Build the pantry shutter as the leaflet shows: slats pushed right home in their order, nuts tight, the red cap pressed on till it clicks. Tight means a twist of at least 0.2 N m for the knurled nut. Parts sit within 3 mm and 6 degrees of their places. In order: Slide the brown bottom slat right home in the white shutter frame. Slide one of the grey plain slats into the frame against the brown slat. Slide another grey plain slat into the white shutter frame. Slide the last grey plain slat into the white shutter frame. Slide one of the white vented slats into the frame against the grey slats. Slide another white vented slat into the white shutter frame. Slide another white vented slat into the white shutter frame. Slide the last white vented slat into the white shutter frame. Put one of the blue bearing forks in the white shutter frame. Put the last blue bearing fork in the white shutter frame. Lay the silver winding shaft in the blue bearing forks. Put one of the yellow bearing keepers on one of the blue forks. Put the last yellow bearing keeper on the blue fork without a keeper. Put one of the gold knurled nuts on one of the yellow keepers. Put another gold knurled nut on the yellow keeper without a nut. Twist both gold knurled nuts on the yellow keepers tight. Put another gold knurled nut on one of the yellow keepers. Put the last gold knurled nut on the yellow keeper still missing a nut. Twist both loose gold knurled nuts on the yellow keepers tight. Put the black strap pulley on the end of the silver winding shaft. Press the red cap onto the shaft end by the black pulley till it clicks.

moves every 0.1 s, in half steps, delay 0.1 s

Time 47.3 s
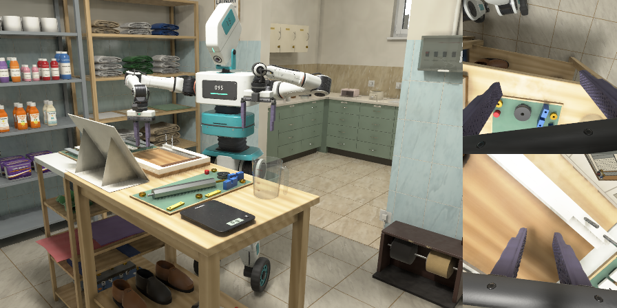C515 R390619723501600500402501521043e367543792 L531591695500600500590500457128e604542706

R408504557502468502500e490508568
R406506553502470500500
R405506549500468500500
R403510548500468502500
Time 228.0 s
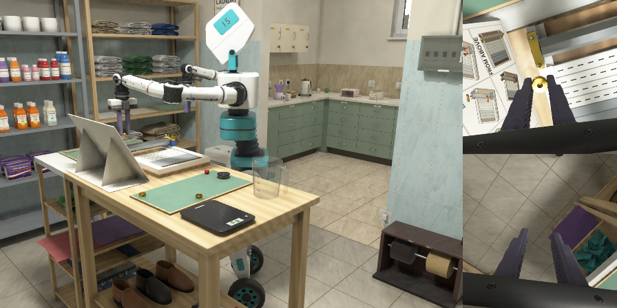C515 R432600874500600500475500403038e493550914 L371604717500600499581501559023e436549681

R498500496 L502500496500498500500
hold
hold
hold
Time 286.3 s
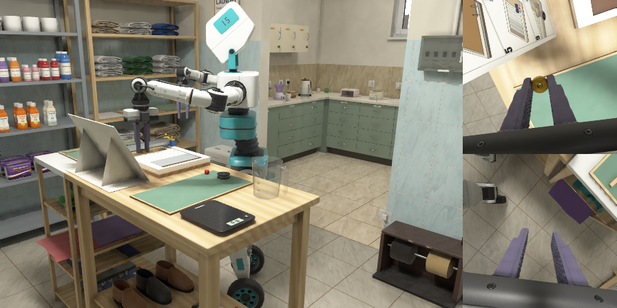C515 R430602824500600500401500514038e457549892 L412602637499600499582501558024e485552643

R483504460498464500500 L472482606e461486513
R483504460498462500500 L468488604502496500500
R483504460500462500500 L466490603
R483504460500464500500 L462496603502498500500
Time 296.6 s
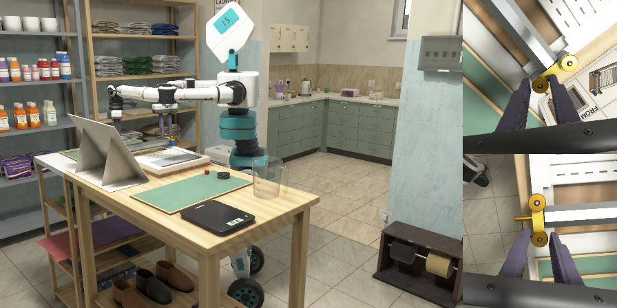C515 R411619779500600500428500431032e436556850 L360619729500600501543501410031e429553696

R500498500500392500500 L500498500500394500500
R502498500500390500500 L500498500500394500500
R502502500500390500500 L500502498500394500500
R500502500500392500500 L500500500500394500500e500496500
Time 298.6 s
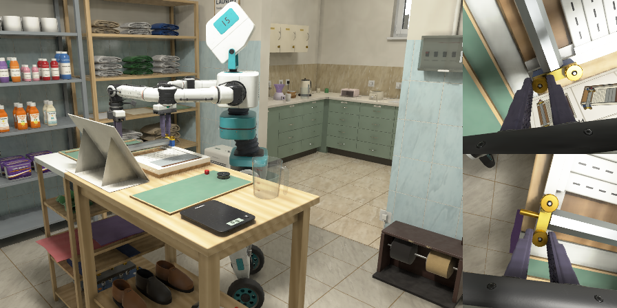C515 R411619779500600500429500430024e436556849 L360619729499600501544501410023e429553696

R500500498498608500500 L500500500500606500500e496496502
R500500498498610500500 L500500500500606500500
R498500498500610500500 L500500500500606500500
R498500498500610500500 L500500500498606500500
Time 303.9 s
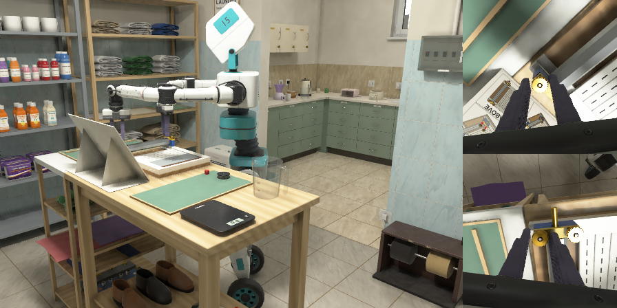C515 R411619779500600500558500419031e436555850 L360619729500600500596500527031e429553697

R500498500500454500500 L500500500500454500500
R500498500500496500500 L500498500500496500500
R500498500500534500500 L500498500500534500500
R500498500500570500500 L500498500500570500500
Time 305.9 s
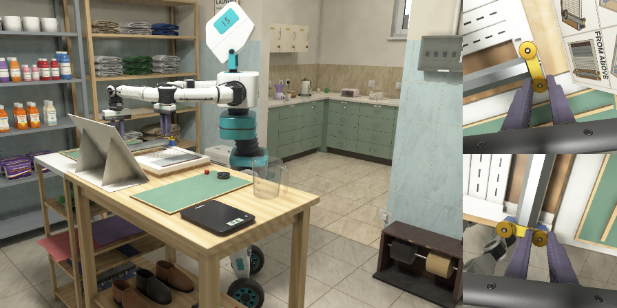C515 R412619779501600501429500570023e436558849 L360619729500600501413500451023e429553697

R498498498500608502500 L502498500500606500500e496496502
R498498498500610502500 L502498500500606500500
R498498500500610502500 L502498500500606500500
R498498500500610502500 L500498500500606500500
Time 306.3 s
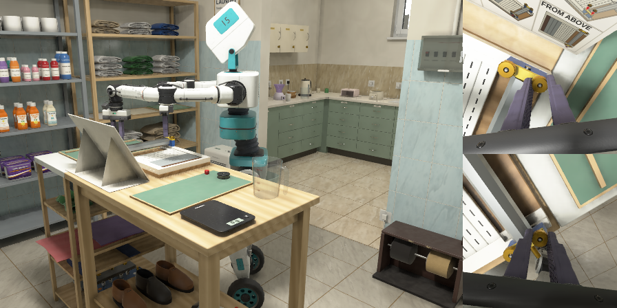C515 R412619779501600500503500600023e436558849 L360619729500600500404500528023e429553697

R498498500500610502500 L500498500498606500500e498496502
R498498500500608502500 L500498500498606500500
R498498500500608500500 L500498500500608500500
R498498500500610500500 L500498500500608500500
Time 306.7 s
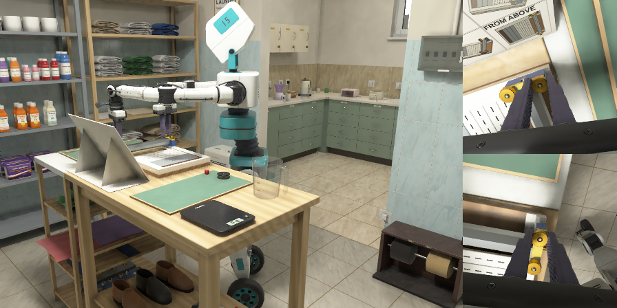C515 R412619779500600500575500566023e436559849 L360619729500600500454500589023e429553697

R498498500500606500515 L500498500500602500515e502494498
R498498500500580500508 L500498500500576500508
R498498500500548500500 L500498500500548500500
R498498500500522500500 L500498500500524500500
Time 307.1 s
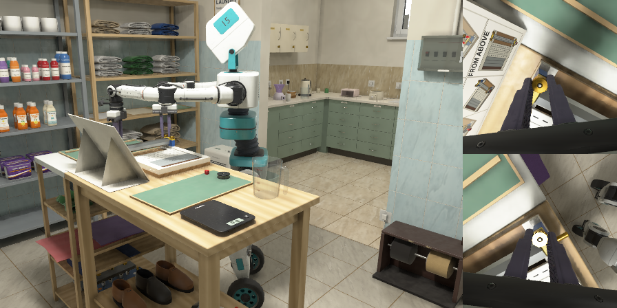C515 R411619779500600500600500504023e436561849 L360619728500600500518500598023e429553697

R498498500500508500500
hold
R502500500
hold
hold
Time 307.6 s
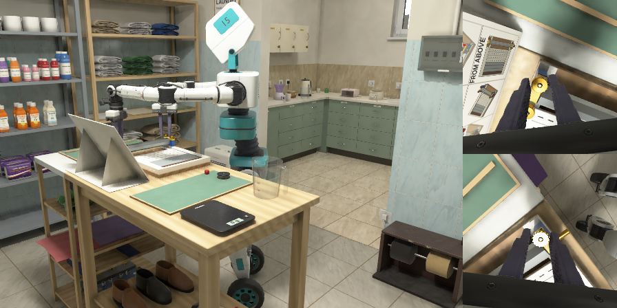C515 R411619779500600499600500498031e436560849 L360619729500600500524500597031e429553697

hold
R500500500502480500500 L500500500500480500500
R500500500502456500500 L500500500500456500500
R500500500500428500500 L500500500500430500500
R500500500498404500500 L500500500500406500500
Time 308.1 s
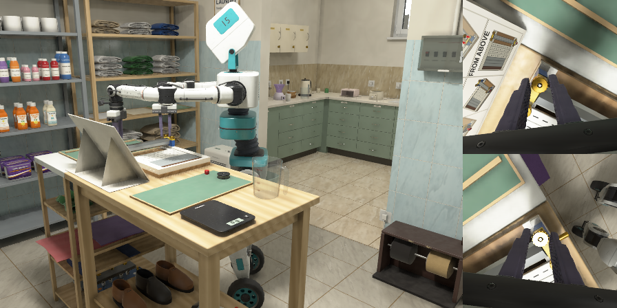C515 R411619779500600500599500514031e436560849 L360619729500600500508500600031e429553697

R500500502500392500500 L500500500500396500500e500496500
R500500500500390500500 L500500500500394500500
R500500498500392500500 L500500500500394500500
R500500500500392500500 L502500500500394500500
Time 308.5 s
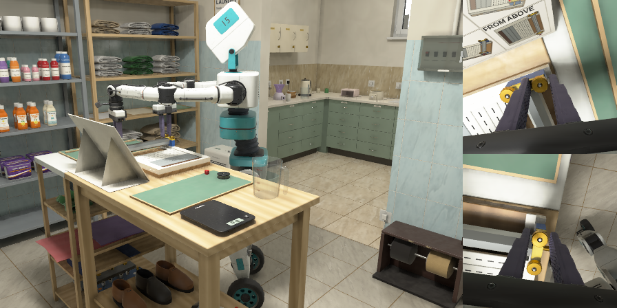C515 R411619779500600500561500579031e436559849 L360619728500600500438500579031e429553697

R500500500500390500500 L500500500500394500500e500498500
R500498500500390500500 L500500500500394500500
R500498500500390500500 L500500500500394500500
R500500500498392500500 L500500500500394500500e500496500
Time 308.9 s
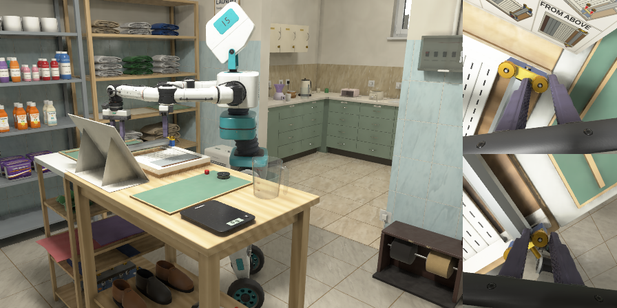C515 R411619779500600501484499599031e436558849 L360619729500600500401500510031e429553697

R500500500498392500500 L500500500500392500500
R500500500500390500500 L500498500500392500500
R500500500500390500500 L500500500500394500500
R500500500500390500500 L500500500500394500500e500496500
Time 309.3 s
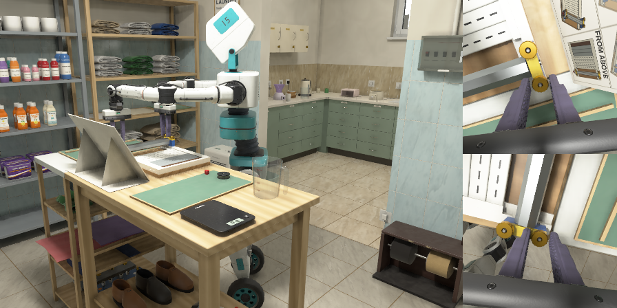C515 R411619779500600500411500546031e436557849 L360619729500600500431500428031e429553697

R500500500500390500500 L500500500502394500500
R500500500500392500500 L500500500502394500500
R500500500500392500500 L500500500500394500500
R498500500500390500500 L500500500500394500500e502496498
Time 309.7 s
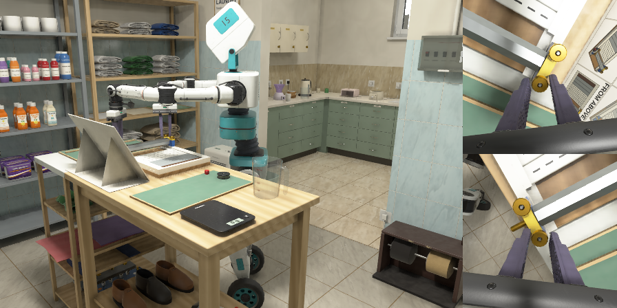C515 R411619779500600500403500476031e436556849 L360619729500600501494501400031e429553697

R500500500500390500500 L500500500500394500500
R500500500500392500500 L500500500500394500500
R500498500500392500500 L500500500500394500500
R500500500500390500500 L500500500500394500500e500496500
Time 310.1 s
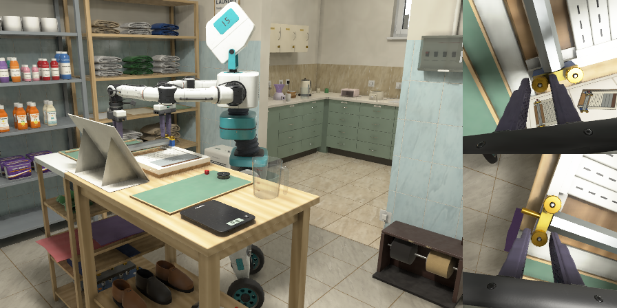C515 R411619779500600500452500412031e436556850 L360619729499600500568500426031e429553697

R500500500500390500500 L500500500500392500500
R500500500500390500500 L500498500500392500500
R500500500500392500500 L500500500500394500500
R500500500500396500486 L500500500500400502486
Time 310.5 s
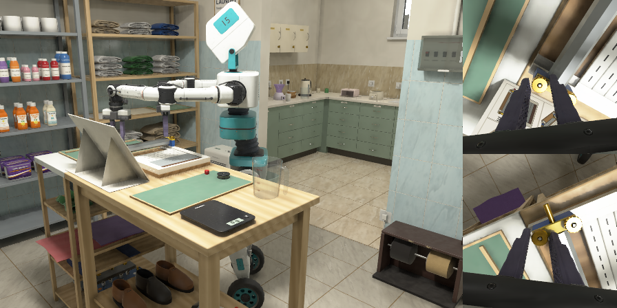C515 R411619779500600499533499406031e436555850 L360619729500600499600500499031e429553697

R500500500500420500500 L500500500500424502500e502494496
R500500500500454502500 L500500500500454500500
R500500500500496502500 L500500500500496500500
R500500500500534500500 L500500500502534500500
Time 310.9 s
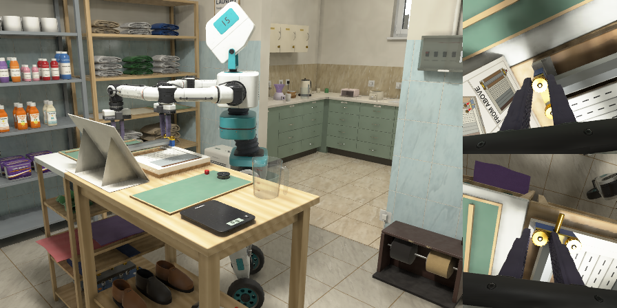C515 R411619779500600500580500440031e436555850 L360619728500600499585501553024e429552697

R500500500500570500500 L500500500502570500500
R500500500500596500500 L500500500500594500490
R500500500500608500500 L500500500500604500500
R500500500500610498490 L500500500500606500500e500496500
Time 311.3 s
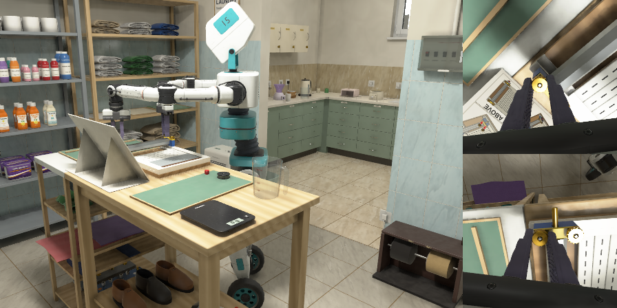C515 R411619779500600500544500410024e436555850 L360619728500600500600500509023e429553697

R500500500500610498500 L500500500500606500500
R500500500500608500500 L500500502500606500500
R500500500500608500500 L500500502500606500500
R500500498500610500500 L500500502500608500500e500496500
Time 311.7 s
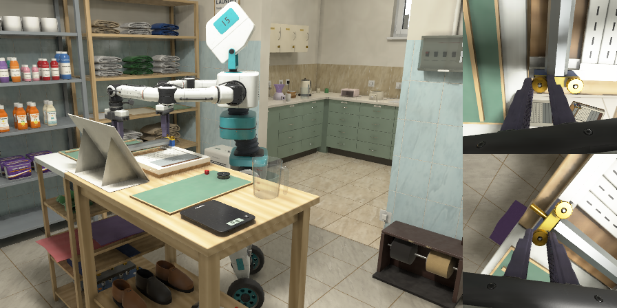C515 R411619779500600500464500407023e436555850 L360619728500600500576501435023e429553697

R500500498500610500500 L500500500500608500500
R500500498500608500500 L502500500500606500500
R500500498500608500500e500508498 L502500500500606500500
R500500498500610500500 L502500500500606500500
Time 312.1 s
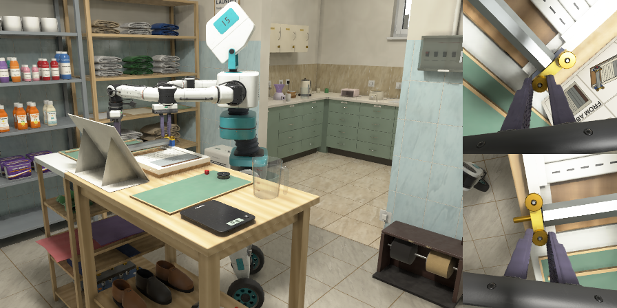C515 R411619779500600500407500464023e436556850 L360619729500600501506501400023e429553697

R498500498500610502500 L502500500500606500500e498494500
R498500498500610502500 L502500500500606500500
R498500498500610502500 L502500500500606500500
R498500498500608502500 L502500500500608500500
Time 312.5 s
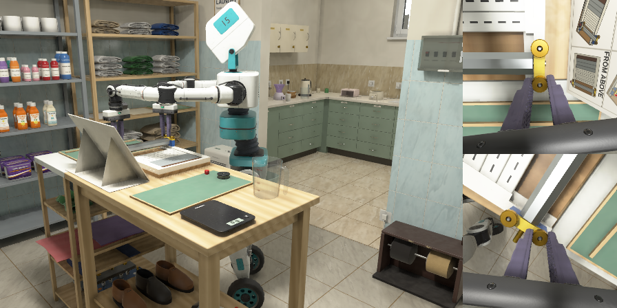C515 R412619779500600501415500553023e436557849 L360619729500600501425501434023e429553697

R498500498500608502500 L502500500500608500500
R498500498500610502500 L502500500500606500500e498498502
R498500498500610502500 L502500500500606500500
R496500498500610502500 L500500500500606500500
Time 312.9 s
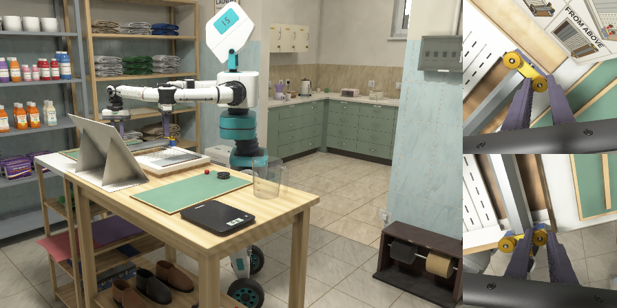C515 R412619779501600500482500598023e436558849 L360619729500600500400500508023e429553697

R496500500500610502500 L500500500500606500500e500496500
R496500500500610502500e500508496 L500500500500606500500
R498500500500608500500 L500500500500608500500
R498500500500608500500 L500500500500608500500
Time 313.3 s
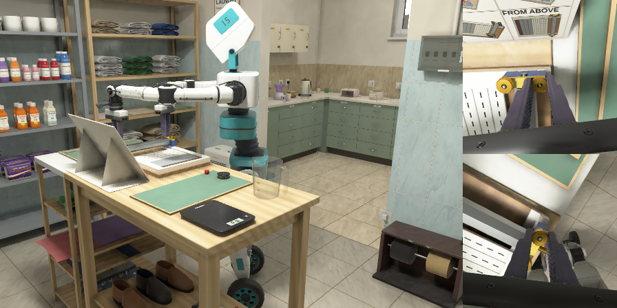C515 R412619779501600500551500586023e436559849 L360619729501600500429500571023e428553698

R498500500502610500500 L500500500500606500500
R498500500502606500515 L500500500500600500515e502494498
R498500500500580500508 L500500500500578500508
R498500500500548500500 L500500500500550500500
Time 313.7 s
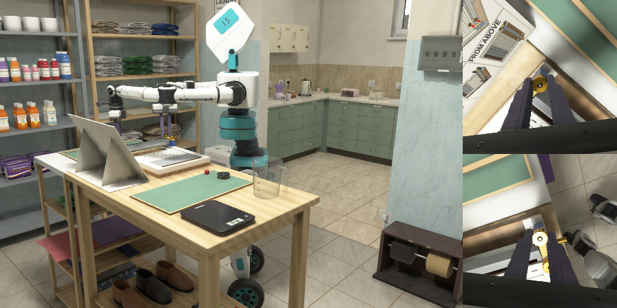C515 R411619779500600500598500522023e436560849 L360619728500600500501500600023e428553697

R498500502500522500500 L500500500500524500500
R498500502500508500500
hold
hold
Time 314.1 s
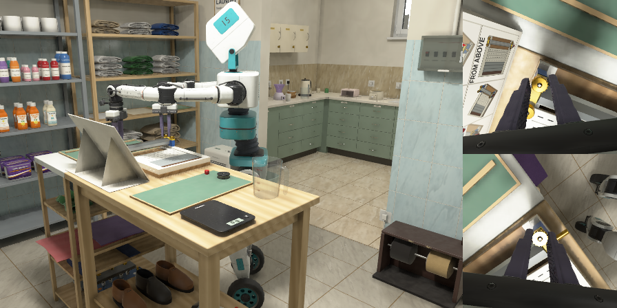C515 R411619779500600500600500499023e436560849 L360619729500600500524500597031e429553697

hold
hold
R502500500500480500500 L500500500500480500500
R502500500500456500500 L500500500500456500500
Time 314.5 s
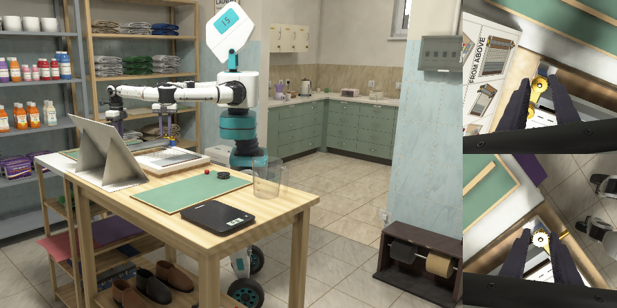C515 R411619779500600500600500500031e436560849 L360619729500600500522500598031e429553697

R500500500500428500500 L500500500500428500500
R500500500500404500500 L500500500500406500500
R500500498500392500500 L500500500500396500500e500496500
R500500498500390500500 L500500500500394500500
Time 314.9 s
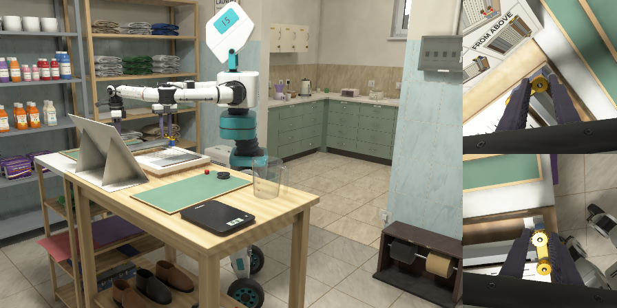C515 R411619779501600500582500557031e436559849 L361619728501600500464500593031e428553697

R500500500500392500500 L500498500498394500500
R500500500500392502500 L502500500500394500500
R500500500500390502500 L500500500500394500500e500496498
R500500500500390500500 L500500500500394500500
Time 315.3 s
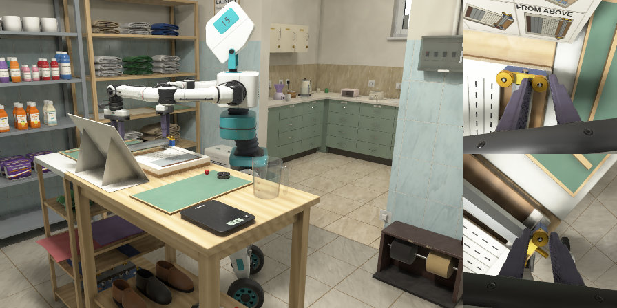C515 R411619779500600501514499599031e436558849 L361619729500600500408500539031e429553697

R500500500500392500500 L500498500500394500500
R500500500500392500500 L500500500500394500500
R500498500500390500500 L500500500500392500500
R500500500500390500500 L500500500500392500500e502496498
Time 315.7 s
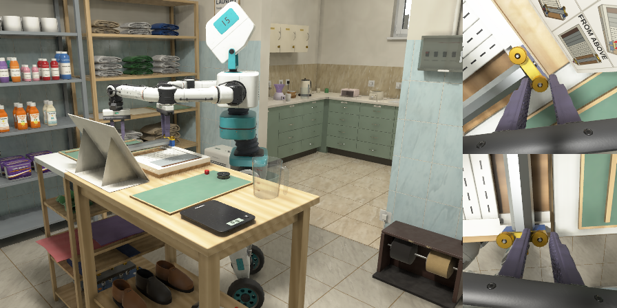C515 R411619779500600501437499577031e436557849 L360619729500600500408500461031e429553697

R500500500500392500500 L500500500500394500500
R500500500500392500500 L500500500500394500500
R498500500500390500500 L500500500500394500500
R498500500500390500500 L500500498500394500500e500496498
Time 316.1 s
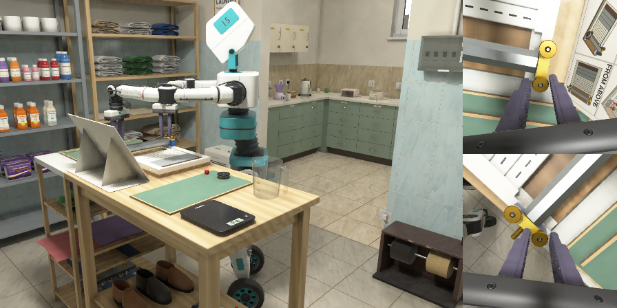C515 R411619779499600500400499495031e436556850 L360619729500600500475500403031e429553697

R500498500500392500500 L500500500502394500500
R500498500500392500500 L500500500500394500500
R500500500500390500500 L500500500500394500500
R500502500502390500500 L500500500500394500500e500496500
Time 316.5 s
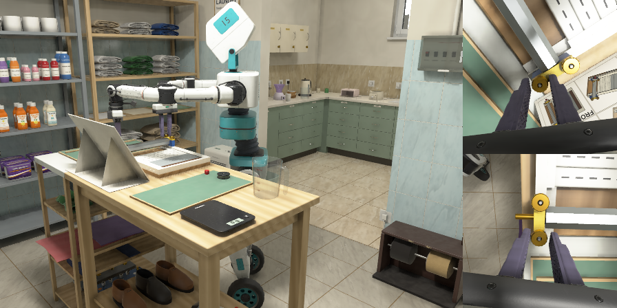C515 R411619779499600499436499423031e436556850 L360619729499600500552500415031e429553697

R500500500502392500500 L500500500500392500500
R500500500500392500500 L500500500500392500500
R500500500500390500500 L500500500502394500500
R502500500500390500500 L500500500500394500500e502496498
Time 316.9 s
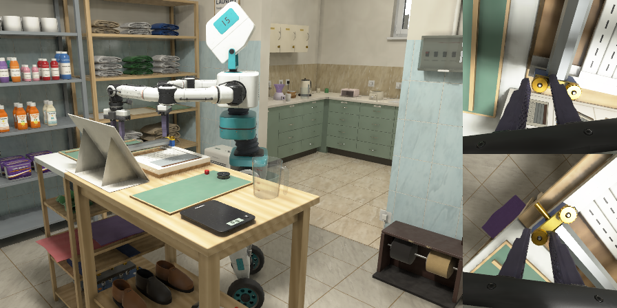C515 R411619779500600500502500400031e436555850 L360619729500600500595500469031e429553697

R502500500500392500500 L500500500500394500500
R500500502500396500486 L500498500500398502486
R498500500500422500500 L500500500500422500500
R500500500500454500500 L500500500500456500500
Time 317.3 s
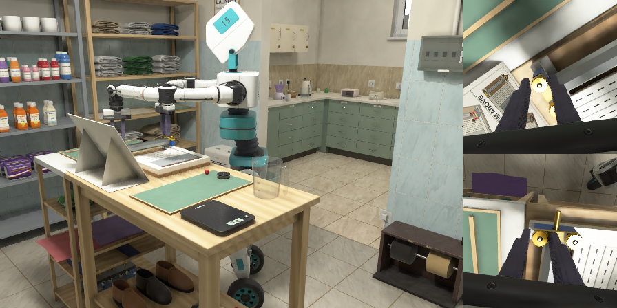C515 R411619779500600499572499431031e436555850 L360619729500600500590501544031e429553697

R500500500500496500500 L500502500500496500500
R500500500500534500500 L500502500500534500500
R500500500500568500500 L500502500500572500500e500494498
R500500500500592500500 L500502500500598500490
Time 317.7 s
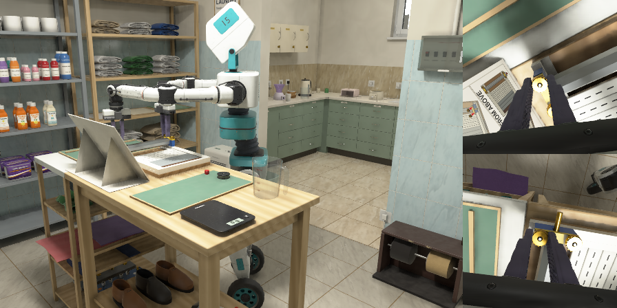C515 R411619779500600499567499426024e436555850 L360619729500600500593500537024e429553697

R500500500500602500490 L500502500500608500500
R500500500500602500500 L500502500500608500500
R500500500500602500500 L500502500500610500500
R500500500500602500500 L500500500500610500500e500496500
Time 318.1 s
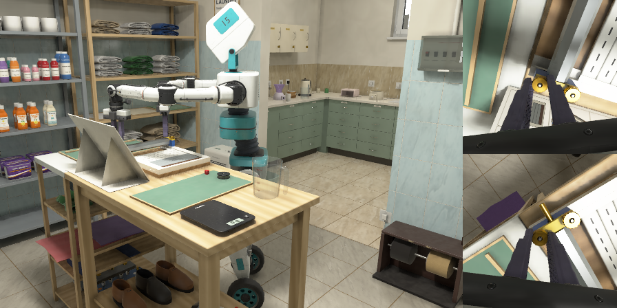C515 R411619779500600499498499400023e436555850 L360619729499600500591501459023e429553697

R500500500500604500500 L500500500500610500500
R500500500500604500500 L500500500500610500500
R500500498500602500500 L500500500500610500500
R500500498500602500500 L500500500500610500500e500496500
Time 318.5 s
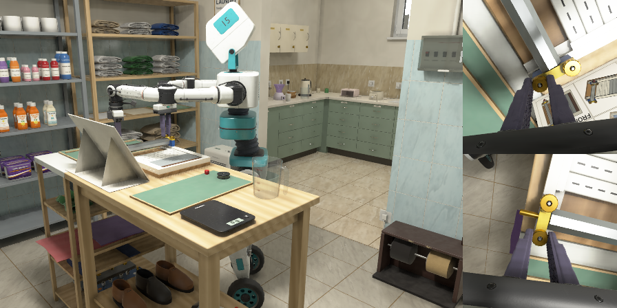C515 R411619779499600500428499430023e436555850 L360619729500600501531501405023e429553696

R500500498500604500500e500508496 L500500500500610500500
R500500498500604500500 L500500500500610500500
R500500498498602500500 L500500500500610500500
R498500498498602500500 L500500500500610500500e500496500
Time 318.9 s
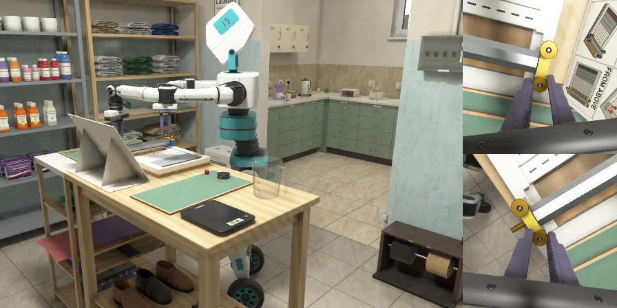C515 R411619779500600501401499510023e436557849 L360619728500600501442501419023e429553697

R498500498500604500500 L500500502500610500500
R498500498500604500500 L500500502500610500500
R498500498498602500500 L500500502500612500500
R498500498498602500500 L500502500500612500490e500496500
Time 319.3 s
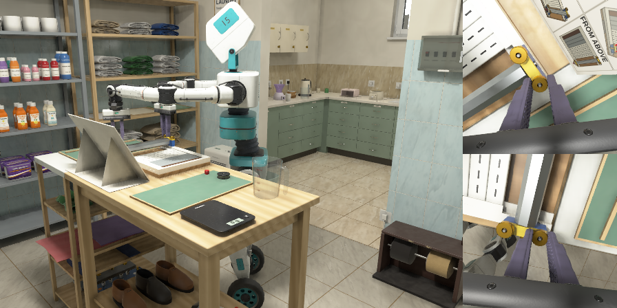C515 R412619779500600501436500577023e436557849 L360619729501600500401501487026e428553698

R498500498500604500500 L502502500500612500490
R498500498500604500500 L502500498500606500500
R498500500500604502500 L500500498500580500500
R498500500500598502500 L500500500500550500500
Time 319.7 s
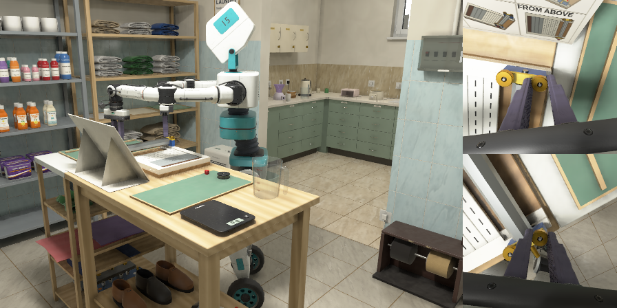C515 R412619779501600500499500600023e436557849 L360619729500600500415500553025e429553697

R498500500500576500500e500508498 L500502500500524500500
R498500500500550500500
R500500500500526500490
R500500500500510500490
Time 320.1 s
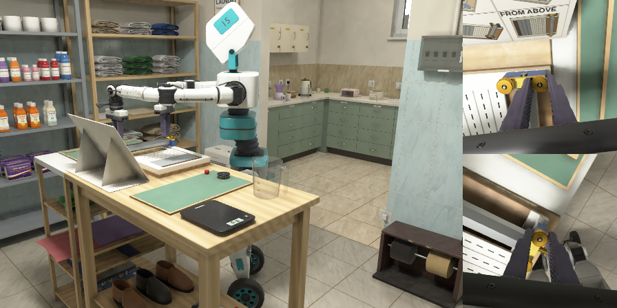C515 R411619779500600500546500589025e436559849 L360619729500600500425500566025e429553697

R500500498500502500490
hold
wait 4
R500500500500544500500 L500500500500544500500e498494500
R500500500500580500500 L500500500500578500500
